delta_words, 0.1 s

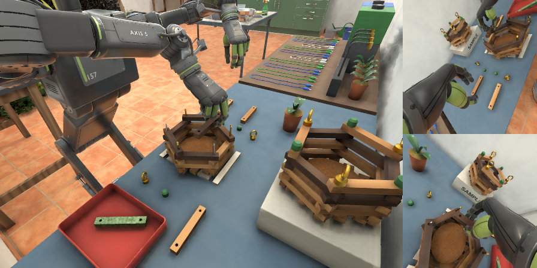R 21 336 490, 0 100 -1, 84 0 -55, 14, tips 16 33 125, 24 62 125, 6 61 125, -10 42 56, -22 42 51. L 103 281 783, -2 100 0, -37 0 93, 34, tips 15 -22 124, 24 -71 125, 6 -71 125, -10 -41 66, -21 -39 59. Base. Camera 482, -2 62 78, 100 3 0

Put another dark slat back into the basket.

R right 16 down 1 near 9 tipaway 0 close 14t500511496i500495499m500494498r500500500l501499501 L right 0 open 1t500500500m500500500r500500500l500500500 B500500500
